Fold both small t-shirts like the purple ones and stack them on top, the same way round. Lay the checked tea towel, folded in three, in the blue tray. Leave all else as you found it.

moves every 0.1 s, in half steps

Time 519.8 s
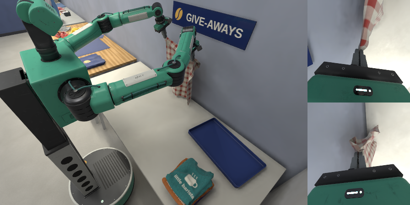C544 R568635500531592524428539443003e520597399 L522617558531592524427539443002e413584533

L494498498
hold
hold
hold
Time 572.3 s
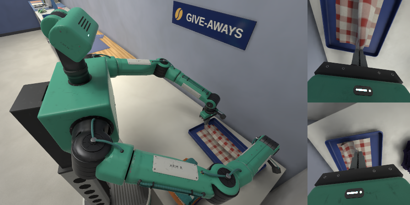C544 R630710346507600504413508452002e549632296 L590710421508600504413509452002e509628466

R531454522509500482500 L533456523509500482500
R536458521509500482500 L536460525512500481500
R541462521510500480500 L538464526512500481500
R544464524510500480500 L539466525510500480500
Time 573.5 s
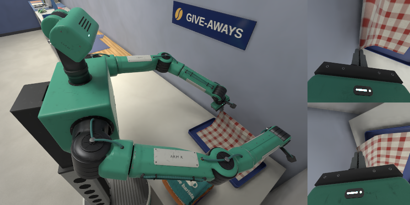C544 R657693361542588523423548457002e550628307 L615694435542588523423548458002e512618464

R501518503 L502518504503500495500
R499528502502500497500 L501526503502500497500
R497530501503502495500 L501530503502500497500
R494526498 L496528500
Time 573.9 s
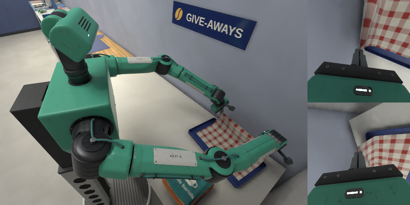C544 R658699361545586524424551459002e549632310 L617699436545586524424551459002e512622462

R489522495500500500500 L490526496
R484520495 L487524494499500502500
R482520495498500503500 L483524494
R476518489496500507500 L478520490496500507500
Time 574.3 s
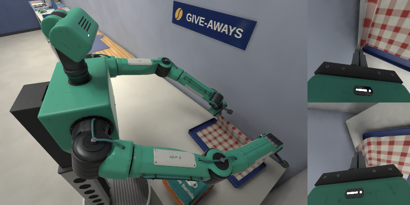C544 R656705360544587524424550458002e549634310 L615705435544586524424550459002e512625461

R471514486492500512500 L474516488492500512500
R469512482491500513500 L471514486491500513500
R466512486491500513500 L469514485491500513500
R465514485491500513500 L469514485493500515500e503508488
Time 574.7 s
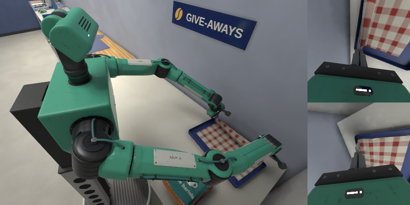C544 R651709357535592519420540456002e548635309 L609709432536591519420540456002e511627462

R465512485493500515500 L472514484492500516500e504508483
R466514486492500516500 L473516483490500515500
R466516486492500516500 L470518483491500513500
R467518488491500513500 L471518486493500515500
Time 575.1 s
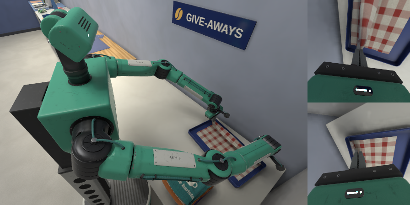C544 R645713354525596514416528454002e548635310 L604713428525596513416529454002e511629461

R469518485491500513500 L473518487492500516500
R473520487491500513500 L475518487491500513500
R474520488493500515500 L475520487491500513500
R477516492492500512500 L479516492492500512500
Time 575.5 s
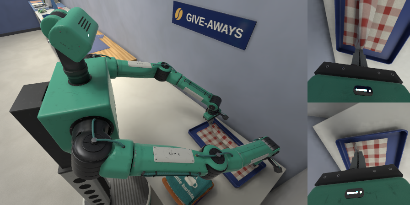C544 R641718351515599508414517453002e547636318 L599718425515599508414517453002e511633459

R475508494495500508500e482498595 L484510495495500508500
R476500497 L489504498
hold
hold
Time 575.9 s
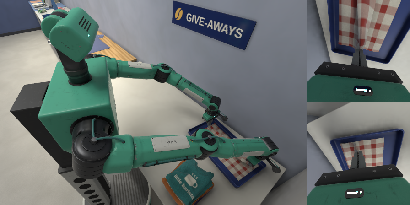C544 R638720353511599507414512451002e544635333 L597720425511599505413512452002e510634459

R491496485
hold
hold
R489494491
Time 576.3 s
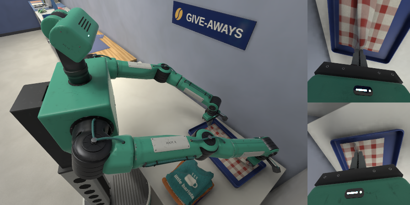C544 R639720352511599506413512452002e544636333 L597720425511599505413512452002e510634459

R491494487
R491494485
Re506506475
hold
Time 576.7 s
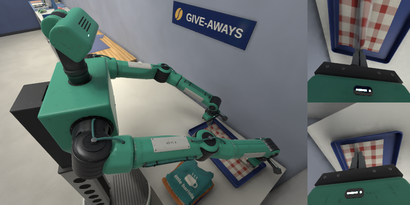C544 R639720349511599506413512453002e545636331 L597720425511599505413512452002e510634459

R487496501
hold
hold
hold
hold
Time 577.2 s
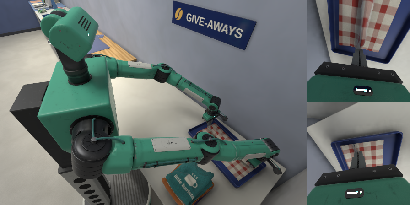C544 R639720350511599506413512452002e545636329 L597720425511599505413512452002e510634458

L496498500
R486496496e511508457 L491500499
R481498493499500502500e510512418 L488500497
R476498485e510512414 L485502493
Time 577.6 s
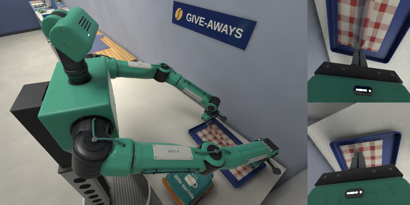C544 R638721349510599505413512452002e547637319 L596720424511599505413512452002e510634460

R470502483 L480504490499500502500
R471502486499500502500 L479506492
R475504491 L479506492499500502500
R482502495 L484504495
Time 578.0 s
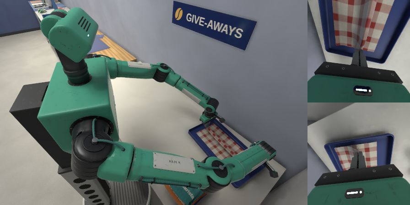C544 R633722346510599505413511452002e547638305 L592722422510599505413511452002e509635461

R485500498 L488504497499500502500
R489498498
L496498500
hold
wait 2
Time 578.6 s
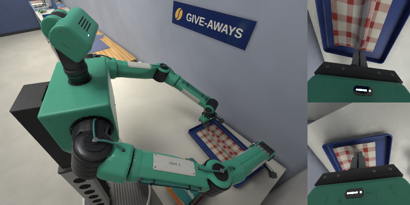C544 R632723346510599505413511452002e547639302 L591722422509599505413511452002e509635462

hold
R498496503
R497496508
R497496508
R496496502
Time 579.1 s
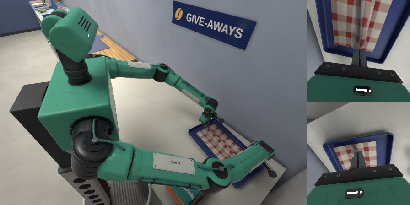C544 R633723347510599505413511452002e547639304 L591722422509599505413511452002e509635462

hold
hold
hold
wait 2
Re500506514 L497496501e504502493
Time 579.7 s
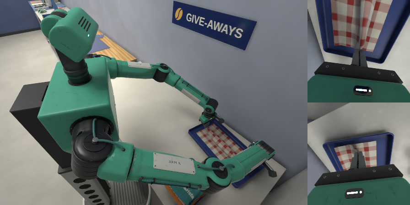C544 R633722347510599505413511452002e547639304 L591722422509599505413511452002e509635462

R496494500e502510508 Le505504496
R496494500e503514502 Le504510500
Re504516500 Le503516502
Re506518499 Le503518502
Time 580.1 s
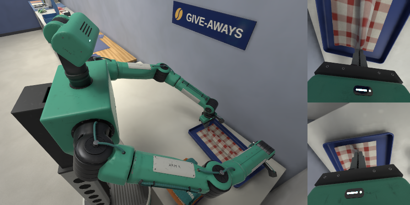C544 R633722347510599505413511452002e548641301 L591722422510599505413511452002e509636463

Re506520499 Le503520502
Re506520499 L496496500e503520502
Re504520500 Le503520502
R496496500499500502500e505520503 L497496501e503520502
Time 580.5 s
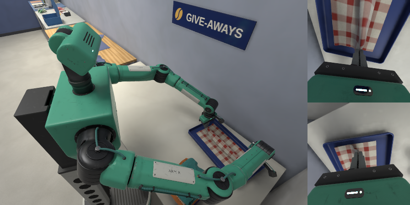C544 R633722347510599505413511452002e549645298 L591722422510599505413511452002e509640466

Re506522502 Le503522502
Re506524499 Le503524502
Re504526498 Le503524502
Re504526500 Le503526502
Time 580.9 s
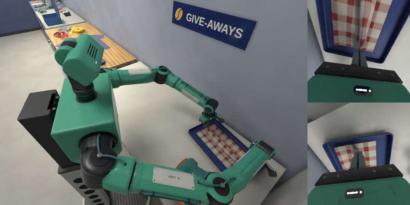C544 R633722347509599504413510452002e550649295 L591722422510599505413511452002e510644468

R497498501e503524502 L497498501e503524499
Re503520507 Le504520498
hold
Re502512508 Le502512494
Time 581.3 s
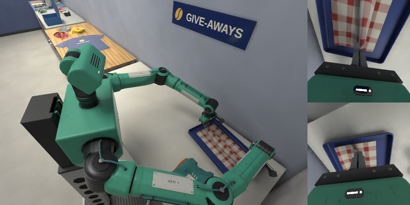C544 R633722347509599504413510452002e550653293 L591722422510599505413511452002e510647469

R496498500 L497500501
R496500500
hold
hold
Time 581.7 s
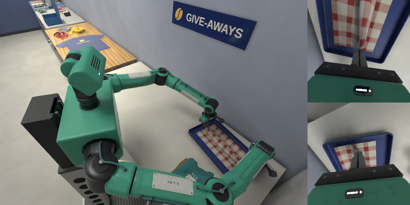C544 R633722347509599504413510452002e550654293 L591722422509599505413511452002e510648470

hold
hold
R494500498 L494500498499500502500
R489502498499500502500 L489502498
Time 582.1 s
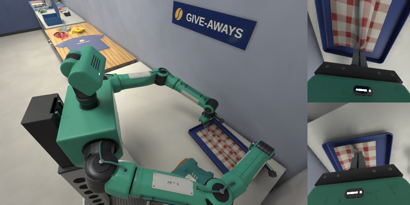C544 R632723347509599504413510452002e550654292 L591723421509600504413510452002e510648469

R483504494497500505500 L484504495498500503500
R478506490496500507500 L481504493497500505500
R476506489497500505500 L480506490496500507500
R478506490498500506500 L480508490496500507500
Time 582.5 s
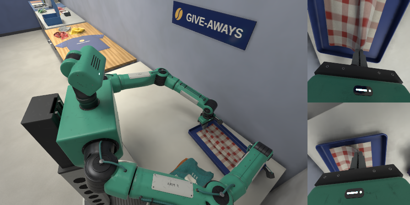C544 R628724345505600502412506452002e550654290 L587724420505600502412505452002e509649470

R479508492497500508500 L482510491497500508500
R479510492496500507500 L482508491497500508500
R479508492495500508500 L481508493495500508500
R480506490494500510500 L479508492494500510500
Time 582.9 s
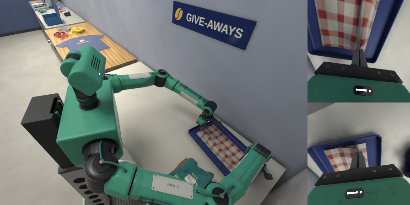C544 R624726343499600499412499452002e549655289 L584726418499600499412499452002e509651470

R480508490492500512500 L479510492494500510500
R479510492494500510500 L480510490494500510500
R483508494495500508500 L484510492495500508500
R487506494496500507500 L487508494496500507500
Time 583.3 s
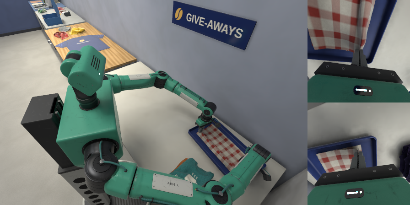C544 R621729341492600495413490452002e549656291 L581729416492600495413491452002e509654469

hold
hold
hold
L497500501
R497500501499500502500 L496502500499500502500
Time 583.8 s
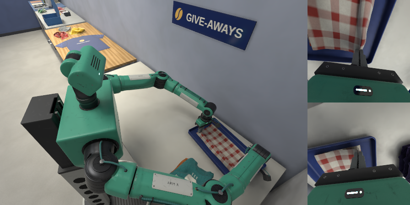C544 R621729341491599494413489452002e550656292 L580729416491599495413490452002e509654469

R497504498 L494504501
R497508498499500502500 L496504502499500502500
R497506501 L499506502
R498504503 L502504501
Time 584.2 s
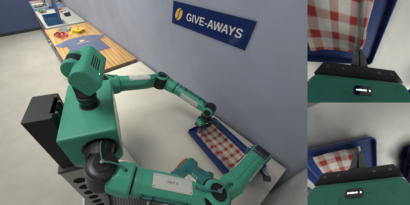C544 R621731340490599494413488452002e550657293 L580731416490599494413488452002e509655468

R501504503 L504502505
R502504504 L503502507
R503504507 L504504505
R504504505 L504506505
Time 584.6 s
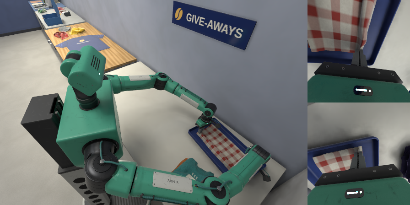C544 R622732341490599494413488452002e550658296 L581732416490599494413488452002e509656467

R503504502 L502508504
R501504503501500498500 L502506501501500498500
R498502503 L502504501
R499500502501500498500 L499502502501500498500
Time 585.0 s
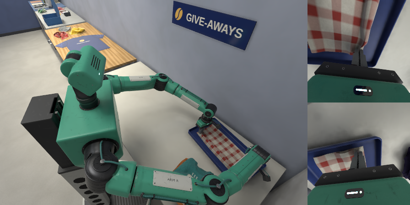C544 R623734342490599494413489452002e550659297 L583734417491599495413489452002e509657466

hold
hold
hold
hold
R496498500500500500538 L497498501500500500538
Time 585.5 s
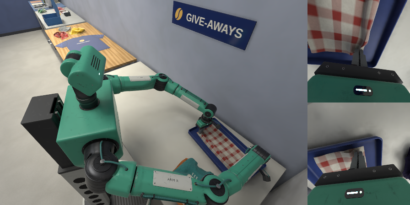C544 R623734342491599495413490452002e550659297 L582734417491599495413490452002e509657467

hold
hold
hold
hold
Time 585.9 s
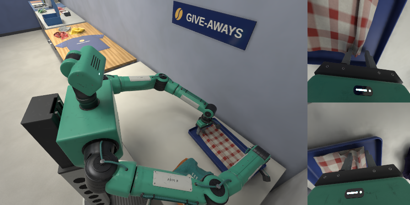C544 R623734342491599495413489452040e550659297 L582734417491599495413490452040e509657467

hold
L496498500
R496496500501500498500 L494498498501500498500
R494496498502500497500 L493498500502500497500
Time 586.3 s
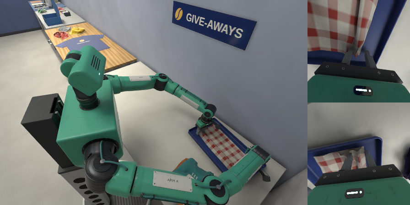C544 R623734342491600495413490452040e550659297 L582734417492600495413490452040e509657467

R493498496503500495500 L493498500502500494500
R490498496502500494500 L492496497502500494500
R489498495502500494500 L489498495503500495500
R489498495503500495500 L489498495503500495500
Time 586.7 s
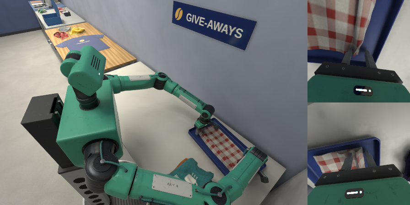C544 R622734341496600497412495452040e549659291 L580734416496600497412495452040e508656469

R490498494 L490498496502500497500
R490498496501500498500 L492498497
hold
R496498502
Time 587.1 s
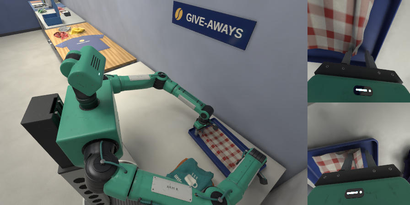C544 R620734340497600498412496452040e548659287 L579734415497600498412496452040e508656470

hold
hold
R497494501 L497496501
R499486502501500498500 L499488502501500498500e501490498
R499478502502500497500 L499478502502500497500e503484499
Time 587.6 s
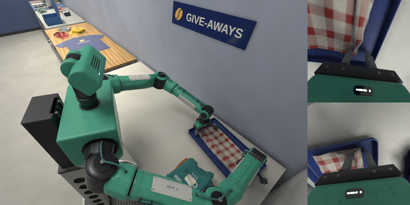C544 R621733341497600498412497452040e548658287 L580733416497600498412497452040e508655470

R499472502 L499472502502500497500e502484501
R497472501502500497500 L497472501
R497472501 L499472502499500497500
R497472501501500498500 L499474502500500496500
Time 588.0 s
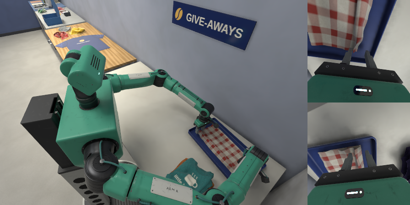C544 R621728341499600500412499452040e548656284 L580728416499600499412499452040e508652472

R498480503 L499484502
L497494501
hold
hold
hold
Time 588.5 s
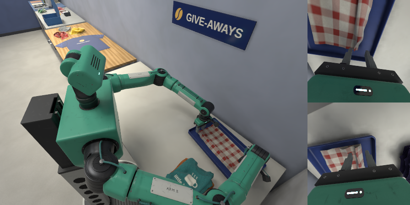C544 R621726341500600500412500452040e548655284 L580726416500600500412500452040e508651472

hold
R497498501
R497500501
hold
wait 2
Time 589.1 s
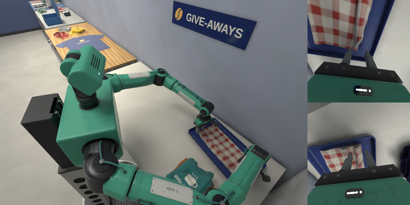C544 R621726341500600500412500452040e548655284 L580726416500600500412500452040e508651472

R501488510500500496492 L507490500501500498492
R504478519502500494500 L518480497503500495500
R509470530504500493492 L528472494505500492492
R514468537506500490500 L534468491506500490492
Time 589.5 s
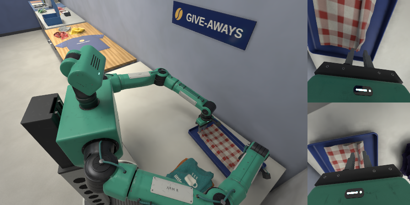C544 R622723345503600502412503452025e549654285 L584723415504600502412504452028e509649470

R516474539506500487492 L539472491505500489492
R517480540506500487500 L542480494505500489492
R516488541506500490493 L542490498506500490492
R518494542506500490500 L544494497508500488493
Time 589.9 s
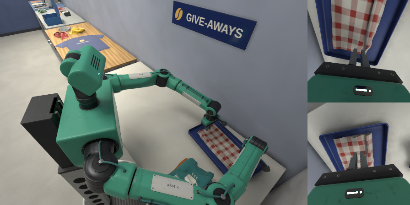C544 R627719353511599506413513452010e550653289 L593719413511599506413513452012e512647464

R520500543505500489496 L546498499506500487495e517498459
R519504545505500489500 L545502500506500487497
R520510543508500488497 L546506503506500487497
R522514540508500488500 L544512505506500490500
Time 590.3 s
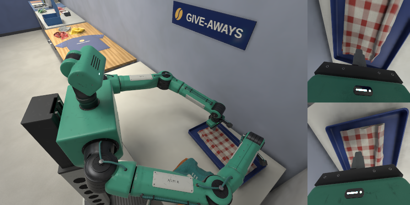C544 R632720363519598511415522453000e550654296 L604720413520598510414522453000e515647456

R518514531504500490500 L538514503505500492500
R513512525503500492500 L528514501503500492500
R506506513 L512508503
hold
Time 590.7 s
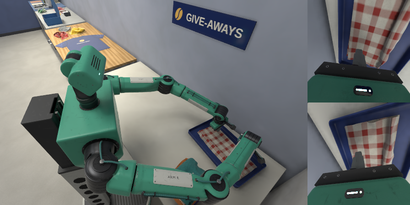C544 R635723368524596513416527454000e551656301 L610723414524596513416527454000e516650450

L497496501501500498500
hold
R494498498500500500540 L494498498500500500540
R485498490498500503540 L487498494498500503540
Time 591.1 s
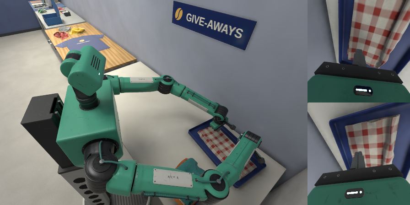C544 R635723368524596513416527454010e550656301 L610723413524596513416528454004e516649450

R474498481496500507540 L477498488496500507540
R465498473494500513538 L465500480492500512540
R457500468492500516500 L457500475490500515526
R457500468491500518500 L460500474491500518500
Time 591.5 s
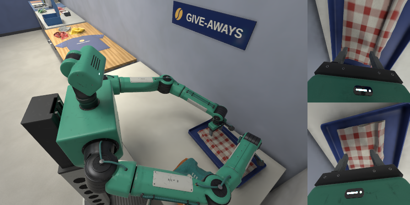C544 R628724362516598509414518453070e550656295 L604723409516598508414518453070e516650452

R462500474489500517500 L466502478491500518500e505504482
R472500480490500515500 L473504483490500515500
R480502487492500516500 L480504490491500513500
R487512494495500511500 L484514495494500510500
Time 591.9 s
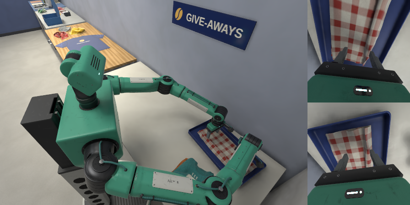C544 R623724357504600502412505452070e550655295 L599724406505600502412505452070e516651450

R491520499496500507500 L489524495496500507500
R492524497 L494526498
R494520498 L497522501499500502500
R495518497 L497518501
